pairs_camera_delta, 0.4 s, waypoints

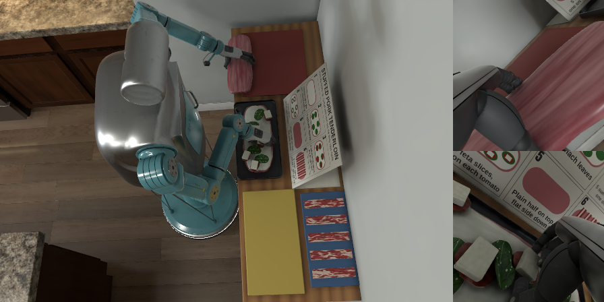R 152 -31 1610, 10 38 92, 98 14 -16, 22, tips 16 19 107, 17 69 108, 6 43 74. L 67 -407 1798, 36 38 85, -93 9 36, 96, tips 16 21 118, 22 -111 121, 2 -107 122. Base. Camera 2367, -9 -38 -92

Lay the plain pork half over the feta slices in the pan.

R: position x=-1 y=+1 z=+2 rotation rx=+0.0 ry=-0.2 rz=+0.1 grip=-6 thumb thumb_x=+0 thumb_y=+5 thumb_z=-1 index index_x=+1 index_y=-5 index_z=-2 middle middle_x=+1 middle_y=+0 middle_z=-2 | L: position x=+0 y=-1 z=-2 rotation rx=+0.1 ry=-0.1 rz=+0.0 thumb thumb_x=-2 thumb_y=-5 thumb_z=+1 index index_x=+0 index_y=+3 index_z=+1 middle middle_x=+0 middle_y=+13 middle_z=+1 | base forward=+0 left=+0 turn_left=+0.0
